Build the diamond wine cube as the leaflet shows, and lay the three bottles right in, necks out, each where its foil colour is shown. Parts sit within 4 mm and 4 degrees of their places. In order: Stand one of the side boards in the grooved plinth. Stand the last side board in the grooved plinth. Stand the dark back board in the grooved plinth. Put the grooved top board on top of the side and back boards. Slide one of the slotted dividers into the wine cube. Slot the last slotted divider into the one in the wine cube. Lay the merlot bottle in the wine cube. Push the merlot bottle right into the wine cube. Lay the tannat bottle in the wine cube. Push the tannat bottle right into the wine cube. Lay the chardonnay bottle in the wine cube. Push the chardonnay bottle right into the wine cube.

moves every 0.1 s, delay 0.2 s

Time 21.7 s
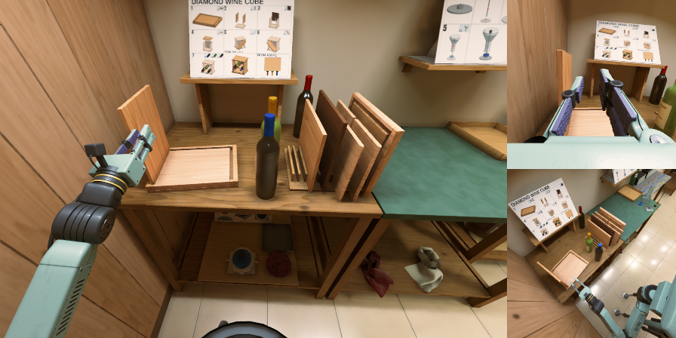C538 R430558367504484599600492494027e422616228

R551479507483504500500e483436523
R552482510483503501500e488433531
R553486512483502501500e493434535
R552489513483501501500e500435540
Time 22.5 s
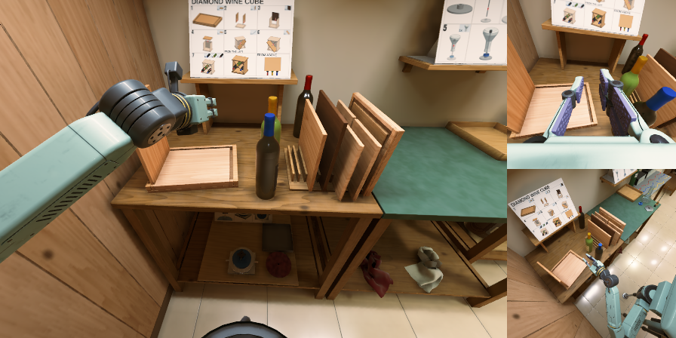C538 R474544376513535593599488491027e412561252

R551497523485500499500e528473564
R550498523485501500500e530494575
R550501524485502500500e536502575
R550503523486501500500e542502567
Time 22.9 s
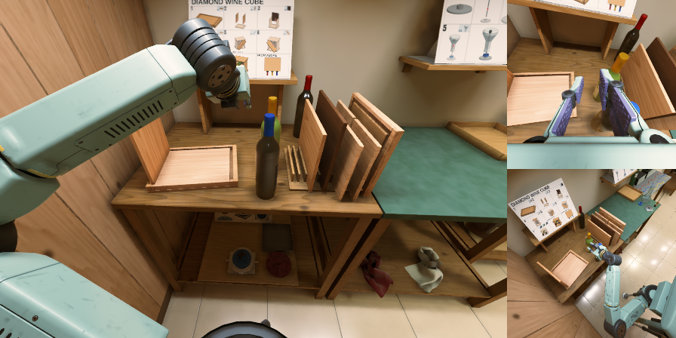C538 R497542385514556582599485494027e423541276

R551505522487501502500e547500560
R552508521487502503500e553502556
R552511520487502504500e555498546
R550514519488501505500e556492535
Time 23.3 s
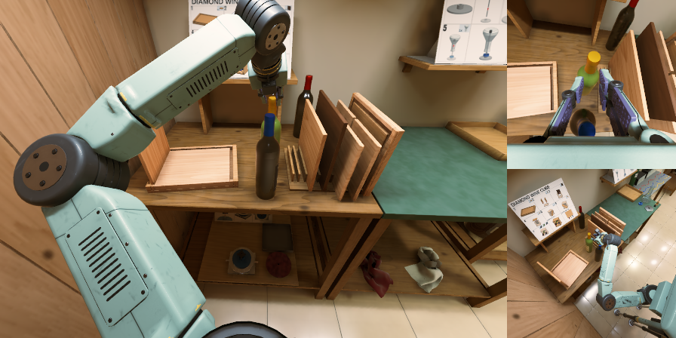C538 R518543395514573567599485495027e440542306

R552513518489501506500e560489529
R552515517489501506500
R546514514490501506500
R538512511492500505500
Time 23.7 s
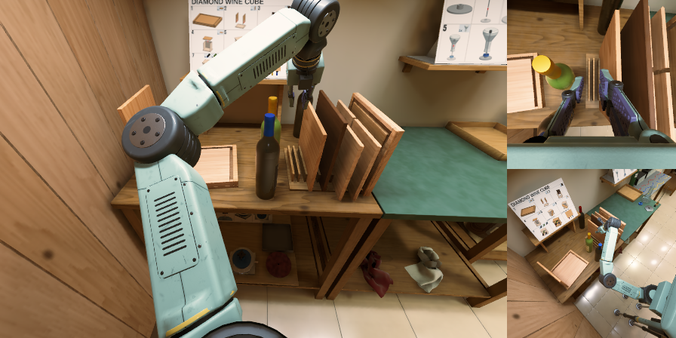C538 R540549403510585552600492495027e466539323

R524507508496500503500
R510504504
R501501502500500500500
hold
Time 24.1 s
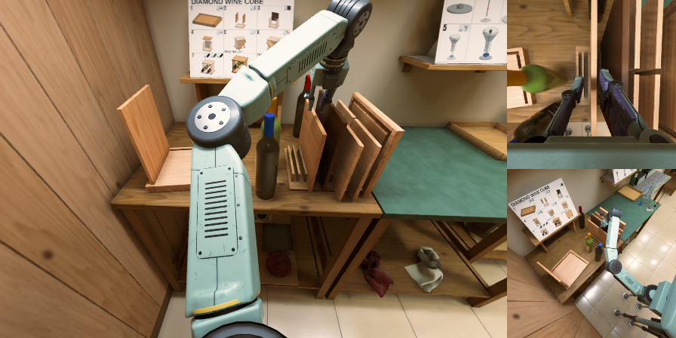C538 R554553407504591542600498495027e489537329

hold
hold
hold
R498500490501501500500
R497499481501502499500
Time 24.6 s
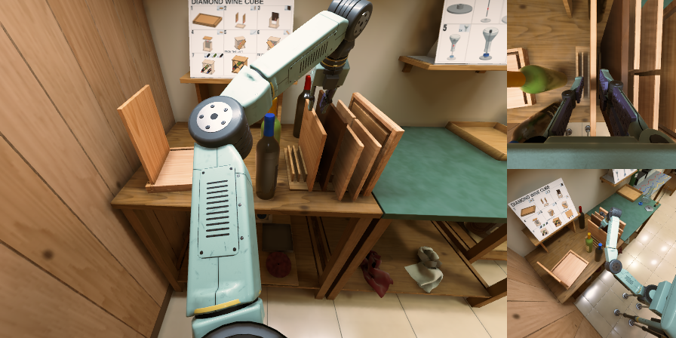C538 R554554407504591542600498495027e489537330

R497499476500500500500
R499501478
R502501487
hold
